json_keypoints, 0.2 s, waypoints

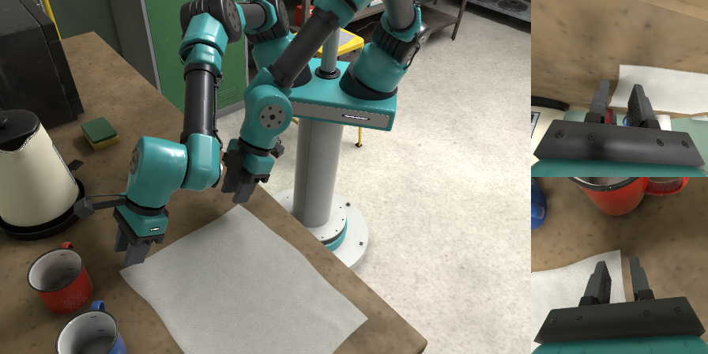R 903 -236 42, 38 -27 -88, -59 -80 -1, 29. L 708 -92 47, 39 -27 -88, 59 81 2, 30. Camera 1312 131 679, -71 -19 -68, -26 97 0
{"right": {"points": [857.6, -203.3, 147.7, 917.8, -216.1, 41.7, 888.5, -255.9, 41.4]}, "left": {"points": [661.0, -59.9, 152.1, 722.9, -72.1, 47.1, 693.6, -112.5, 46.3]}}

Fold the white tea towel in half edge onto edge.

{"right": {"points": [869.4, -209.4, 129.6, 929.7, -222.2, 23.7, 900.3, -262.0, 23.4]}, "left": {"points": [666.7, -63.5, 131.0, 728.9, -75.5, 26.1, 699.6, -116.0, 25.3]}}
